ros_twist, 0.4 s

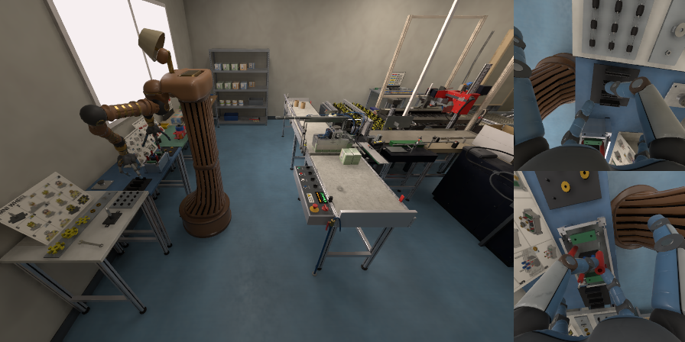R 356 -54 244, 0 -1 -100, -56 83 -1, 12, tips 0 -15 178, 116 0 177, 0 17 178, -129 0 171. L 386 388 196, 0 0 -100, 61 79 0, 37, tips 0 28 178, 146 0 158, 0 -28 179, -146 0 157. Base. Camera -602 1650 1101, -1 -82 -58, -100 1 0

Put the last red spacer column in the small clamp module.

right_twist: {linear: {x: 0.000, y: 0.001, z: -0.010}, angular: {x: 0.00, y: 0.00, z: 0.00}}
right_gripper: {position: 0.000}
right_thumb: {thumb_x: 0.000, thumb_y: 0.000, thumb_z: 0.000}
right_index: {index_x: 0.000, index_y: 0.000, index_z: 0.000}
right_middle: {middle_x: 0.000, middle_y: 0.000, middle_z: 0.000}
right_ring: {ring_x: 0.000, ring_y: 0.000, ring_z: 0.000}
left_twist: {linear: {x: 0.000, y: 0.000, z: 0.000}, angular: {x: 0.00, y: 0.00, z: 0.00}}
left_gripper: {position: 0.037}
left_thumb: {thumb_x: 0.000, thumb_y: 0.000, thumb_z: 0.000}
left_index: {index_x: 0.000, index_y: 0.000, index_z: 0.000}
left_middle: {middle_x: 0.000, middle_y: 0.000, middle_z: 0.000}
left_ring: {ring_x: 0.000, ring_y: 0.000, ring_z: 0.000}
cmd_vel: {linear: {x: 0.000, y: 0.000}, angular: {z: 0.000}}
